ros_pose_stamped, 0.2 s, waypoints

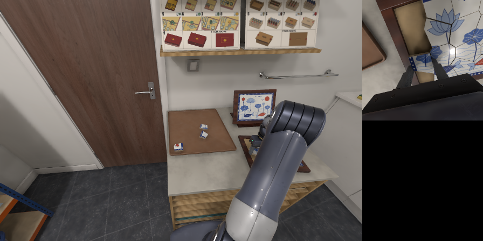R 466 -336 858, 0 -1 -100, -11 -99 1, 51. Base. Camera 26 144 1492, 77 -7 -63, -10 -100 0
pose: {position: {x: 0.4659, y: -0.3359, z: 0.8582}, orientation: {x: 0.999, y: -0.053, z: 0.000, w: 0.003}}
gripper: {position: 0.0507}
base: {forward: 0.0000, left: 0.0000, turn_left: 0.000}

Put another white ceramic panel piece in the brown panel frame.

pose: {position: {x: 0.4666, y: -0.3353, z: 0.8585}, orientation: {x: 0.999, y: -0.053, z: 0.000, w: 0.003}}
gripper: {position: 0.0647}
base: {forward: 0.0000, left: 0.0001, turn_left: 0.000}
